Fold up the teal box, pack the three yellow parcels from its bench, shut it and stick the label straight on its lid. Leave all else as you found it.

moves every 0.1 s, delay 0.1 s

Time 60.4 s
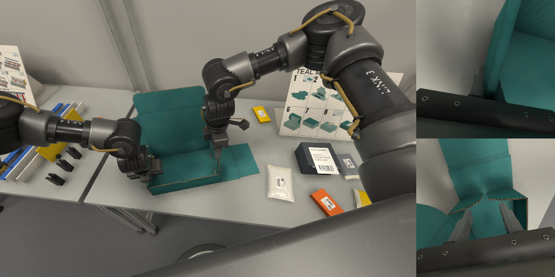C552 R509634344500600500521500402052e563538349 L447659331495597524598500521009e399559309 E486552

hold
hold
R515495500500492500460 L499501498502498500500
R530490502500482500460e530486497 L499501496502496500500
R540491505501473502460 L500502496501497499500
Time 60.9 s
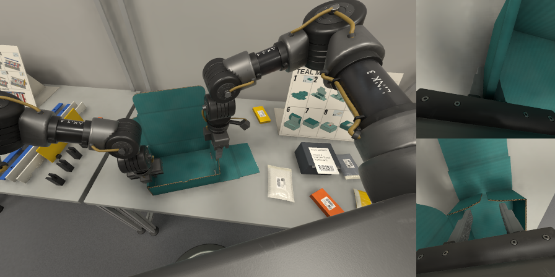C552 R512633344500600500525500403052e566537349 L447659331495597524597500522009e400559309 E486552

R541496507502466504500 L500502498502499497500
R538503510503461506462 L499501500503499496500
R532508512503459507500 L499501500502499496500
R530511513504457507500e548509487 L500502500502500497500
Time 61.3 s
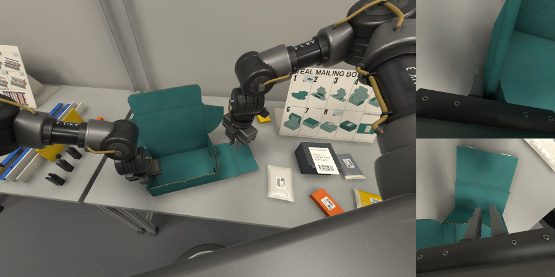C552 R527631347494600502566505425012e585534346 L446659330497597525597497525009e397559308 E486552

R530511514504457508500e546507484
R530512513504457508500
R530513512504458508500
R529516511504462509500 L500501500
